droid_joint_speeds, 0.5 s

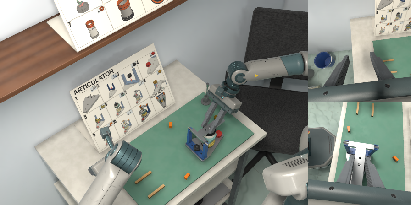R joints 113 80 -118 122 -71 60 -39, 484 -341 139, 13 47 -87, 96 -27 0, 30. L joints 93 34 -62 120 -106 103 66, 616 117 343, 55 -12 -83, -22 -98 0, 60. Torso joints 711. Camera 38 586 1522, 39 -51 -77, -81 -59 -2

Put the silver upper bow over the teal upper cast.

[-0.03, 0.00, -0.01, 0.00, -0.02, -0.03, -0.01, 0.86, 0.00, 0.00, 0.00, 0.00, 0.00, 0.00, 0.00, 0.53, 0.000]
